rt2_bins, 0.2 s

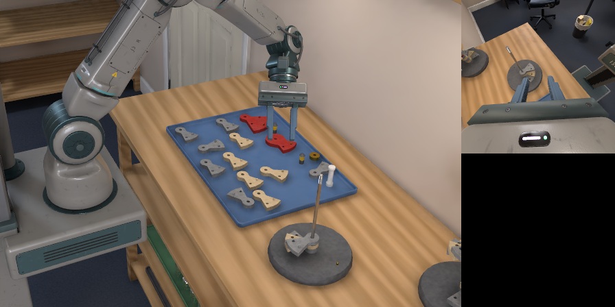R 500 -131 258, -34 -62 -71, -88 48 0, 39. Base. Camera -186 -1152 1024, 40 73 -56, 89 -46 3

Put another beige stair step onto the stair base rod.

0 130 162 120 128 128 154 164 128 128 128
